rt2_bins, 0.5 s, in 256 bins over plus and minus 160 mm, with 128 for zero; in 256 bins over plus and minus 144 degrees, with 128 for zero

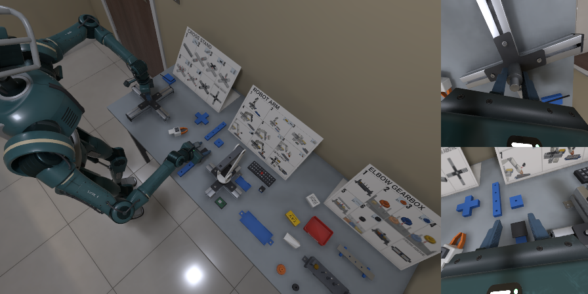R 606 -178 69, 74 33 -58, 39 -92 -2, 56. L 416 225 87, 0 0 -100, 15 99 0, 29. Base. Camera 438 -701 1158, 20 41 -89, 93 -35 5

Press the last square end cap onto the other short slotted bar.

0 129 127 122 128 127 129 126 128 128 125 128 128 128 218 128 128 128
